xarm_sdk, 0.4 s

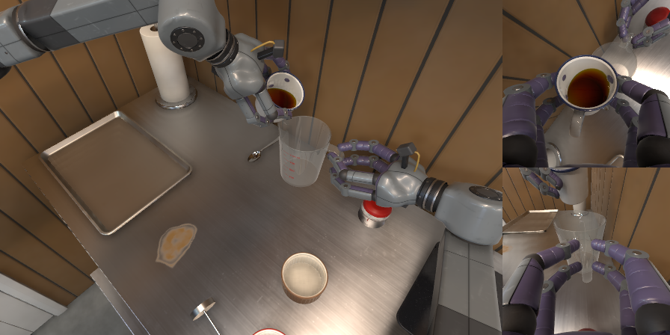R 807 -116 1013, 5 96 -28, 100 -5 0, 17, tips 22 -19 175, 22 17 175, -22 19 175, -22 -17 175. L 778 47 1123, 60 -17 -78, -70 -57 -42, 69, tips 22 44 176, 22 -44 175, -22 -44 175, -22 45 176. Camera 365 -278 1517, 45 45 -77, 68 -73 -4
right.set_servo_cartesian([806.6, -116.5, 1012.8, 179.6, -74.0, 87.4])
right.set_gripper_position(96)
right.move_thumb(22.1, -18.7, 175.2)
right.move_index(22.1, 17.5, 175.0)
right.move_middle(-22.1, 19.3, 174.5)
right.move_ring(-22.1, -16.9, 174.9)
left.set_servo_cartesian([778.2, 46.8, 1122.9, -151.5, -27.6, -65.1])
left.set_gripper_position(387)
left.move_thumb(22.5, 44.0, 175.5)
left.move_index(22.1, -44.0, 175.4)
left.move_middle(-22.1, -44.0, 175.4)
left.move_ring(-22.1, 44.8, 175.6)

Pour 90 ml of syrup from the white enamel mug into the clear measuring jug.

right.set_servo_cartesian([806.3, -116.4, 1013.1, 179.3, -74.0, 87.7])
right.set_gripper_position(12)
right.move_thumb(22.1, -7.4, 170.8)
right.move_index(22.1, 0.4, 167.8)
right.move_middle(-22.1, 4.4, 169.3)
right.move_ring(-22.1, -0.8, 168.5)
left.set_servo_cartesian([785.9, 47.4, 1122.8, -150.4, -25.7, -65.3])
left.set_gripper_position(305)
left.move_thumb(22.3, 18.4, 170.1)
left.move_index(22.1, -6.1, 165.3)
left.move_middle(-22.1, -6.2, 165.3)
left.move_ring(-22.1, 6.0, 165.4)
